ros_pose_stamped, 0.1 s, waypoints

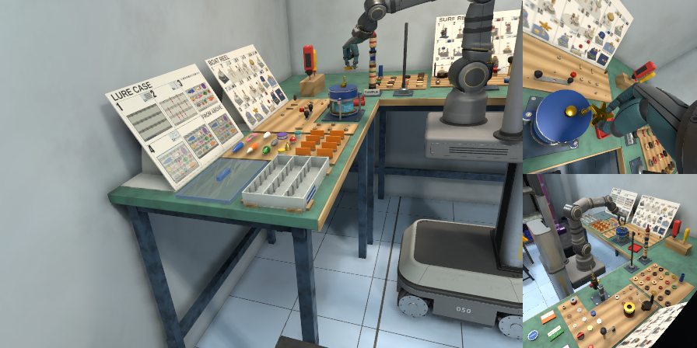R 444 17 983, 0 0 -100, 79 -61 0, 9, tips 12 24 104, 13 53 106, 6 37 53. Base. Camera 166 1420 1223, 41 -81 -42, -91 -40 -11
pose: {position: {x: 0.4438, y: 0.0175, z: 0.9829}, orientation: {x: 0.898, y: 0.440, z: -0.003, w: 0.000}}
gripper: {position: 0.0085}
thumb: {thumb_x: 0.0122, thumb_y: 0.0242, thumb_z: 0.1043}
index: {index_x: 0.0126, index_y: 0.0533, index_z: 0.1056}
middle: {middle_x: 0.0058, middle_y: 0.0374, middle_z: 0.0532}
base: {forward: 0.0000, left: 0.0000, turn_left: 0.000}

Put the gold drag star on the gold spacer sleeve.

pose: {position: {x: 0.4588, y: 0.0207, z: 0.9769}, orientation: {x: 0.866, y: 0.500, z: -0.001, w: 0.000}}
gripper: {position: 0.0003}
thumb: {thumb_x: 0.0133, thumb_y: 0.0381, thumb_z: 0.1004}
index: {index_x: 0.0145, index_y: 0.0398, index_z: 0.1014}
middle: {middle_x: 0.0057, middle_y: 0.0375, middle_z: 0.0531}
base: {forward: 0.0008, left: -0.0004, turn_left: 0.000}
